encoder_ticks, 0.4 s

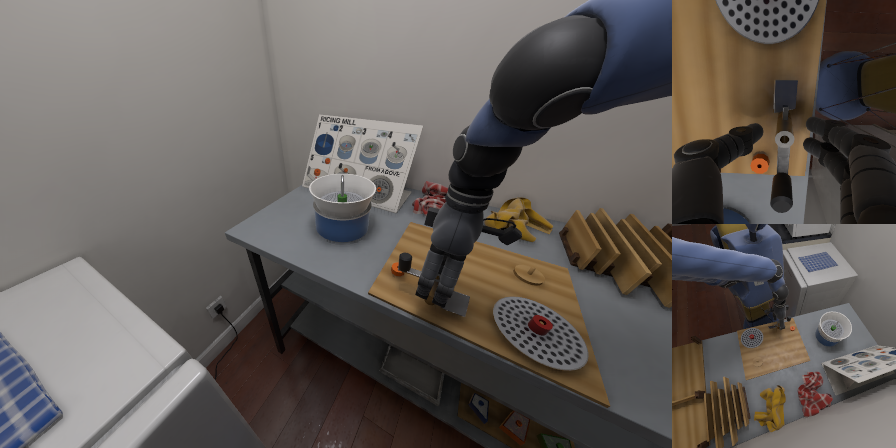R joints 143 31 -118 138 -58 32 32, 487 -97 74, 0 0 -100, -96 29 0, 54, tips 0 -39 177, 15 38 178, -15 38 178. Torso joints 455. Base. Head 15 35. Camera 139 19 428, 79 21 -58, 26 -97 0
3680,2398,709,3615,1389,2411,2411,54,0,-39,177,15,38,178,-15,38,178,455,0,0,2048,2219,2447

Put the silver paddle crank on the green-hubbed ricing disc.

3680,2398,709,3615,1389,2411,2411,39,0,-31,177,15,30,178,-15,29,178,455,0,0,2048,2219,2447
